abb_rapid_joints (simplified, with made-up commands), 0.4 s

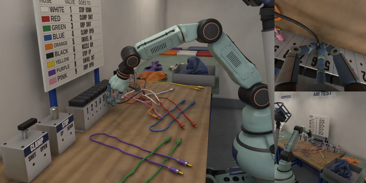R joints -22 22 79 -28 48 -38, 622 165 54, 43 -13 -89, 27 96 0, 9, tips 0 -22 147, 12 0 150, 2 3 146. Torso joints 73. Base. Camera 179 1203 461, 28 -91 -30, -96 -29 -1
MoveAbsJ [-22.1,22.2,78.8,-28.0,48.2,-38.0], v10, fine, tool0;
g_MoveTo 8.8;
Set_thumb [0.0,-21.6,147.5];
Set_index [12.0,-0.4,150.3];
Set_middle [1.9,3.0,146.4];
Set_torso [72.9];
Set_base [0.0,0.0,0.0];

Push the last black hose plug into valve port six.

MoveAbsJ [-21.6,23.2,77.5,-27.9,47.8,-38.8], v20, fine, tool0;
g_MoveTo 11.9;
Set_thumb [0.0,-4.5,140.2];
Set_index [-17.2,-10.1,133.6];
Set_middle [16.0,-9.2,135.0];
Set_base [0.4,0.0,0.0];
